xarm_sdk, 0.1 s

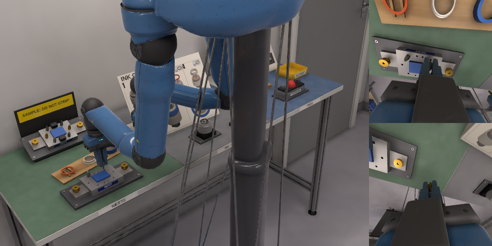R 300 -96 117, 0 0 -100, 0 -100 0, 10. L 425 34 71, 0 0 -100, -50 -87 0, 10. Base. Camera -370 1124 968, 34 -80 -50, -93 -36 -5
right.set_servo_cartesian([299.7, -96.0, 116.6, 179.9, 0.1, -0.1])
right.set_gripper_position(92)
left.set_servo_cartesian([425.0, 34.0, 70.9, 179.9, 0.1, -30.0])
left.set_gripper_position(92)
base.move(0.0, 0.0, 0.0)

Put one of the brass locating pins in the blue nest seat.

right.set_servo_cartesian([299.9, -95.8, 116.6, 179.9, 0.1, -0.1])
right.set_gripper_position(0)
left.set_servo_cartesian([424.2, 32.2, 67.7, 179.8, 0.1, -30.0])
left.set_gripper_position(0)
base.move(0.1, 0.1, 0.0)
